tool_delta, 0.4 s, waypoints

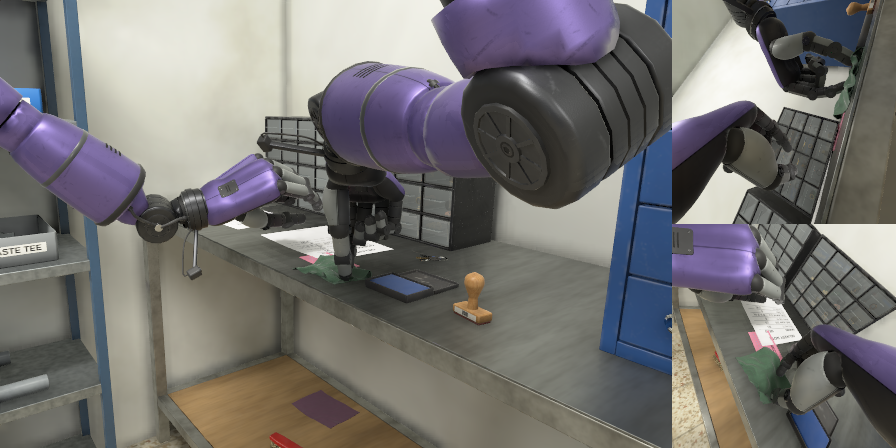R 31 299 981, 0 100 1, 31 -1 95, 13, tips 26 53 218, 36 109 219, 3 76 130, -17 70 116, -37 68 104. L -68 231 1183, 65 34 69, -64 73 25, 13, tips 26 -54 217, 36 -109 219, 3 -77 130, -18 -71 116, -38 -68 104. Camera 1207, 0 22 98, 100 -1 0

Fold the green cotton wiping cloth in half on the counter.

R500500501500500500487t501515496i495493497m505499492r500500493l501501495 L500500500500500500501t500500500i499499500m499500499r500500500l500500500
